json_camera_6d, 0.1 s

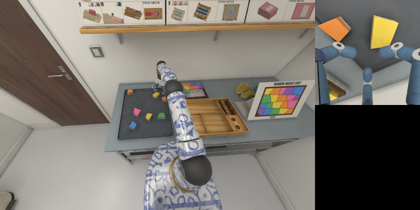R 28 -129 961, -1 61 79, -53 -68 51, 43, tips 0 -29 132, 26 15 133, -26 15 133. Base. Camera 745, 0 -61 -79
{"arm": {"position": [0.028, -0.129, 0.961], "rotation": [-0.849, 0.414, -0.327, -0.528, -0.676, 0.514], "gripper": 0.043, "thumb": [0.000, -0.029, 0.132], "index": [0.026, 0.015, 0.133], "middle": [-0.026, 0.015, 0.133]}, "base": [0.000, 0.000, 0.000]}

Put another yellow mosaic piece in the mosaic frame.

{"arm": {"position": [0.001, -0.126, 0.967], "rotation": [-0.900, 0.346, -0.265, -0.436, -0.714, 0.548], "gripper": 0.043, "thumb": [0.000, -0.029, 0.132], "index": [0.026, 0.015, 0.133], "middle": [-0.026, 0.015, 0.133]}, "base": [0.000, 0.000, 0.000]}
